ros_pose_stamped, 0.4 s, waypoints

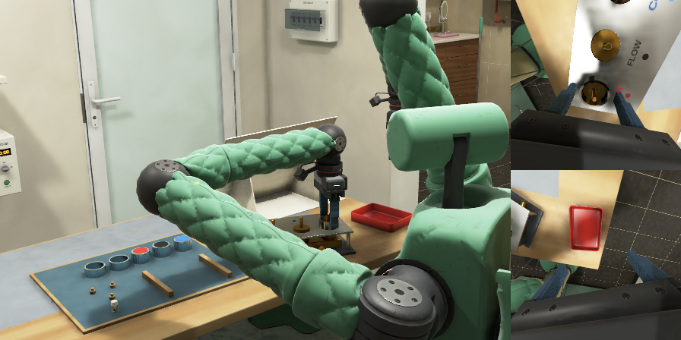R 398 -559 214, 1 0 -100, 9 -100 0, 110. L 474 -283 88, 0 0 -100, 74 -68 0, 69. Camera -335 1214 737, 55 -79 -29, -83 -56 -3
right_pose: {position: {x: 0.3984, y: -0.5592, z: 0.2136}, orientation: {x: 0.999, y: 0.046, z: 0.003, w: 0.000}}
right_gripper: {position: 0.1100}
left_pose: {position: {x: 0.4743, y: -0.2834, z: 0.0880}, orientation: {x: -0.915, y: -0.402, z: 0.001, w: 0.002}}
left_gripper: {position: 0.0693}

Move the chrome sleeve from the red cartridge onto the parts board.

right_pose: {position: {x: 0.3985, y: -0.5592, z: 0.2136}, orientation: {x: 0.999, y: 0.046, z: 0.003, w: 0.000}}
left_pose: {position: {x: 0.4755, y: -0.2833, z: 0.0795}, orientation: {x: -0.915, y: -0.402, z: -0.003, w: 0.002}}
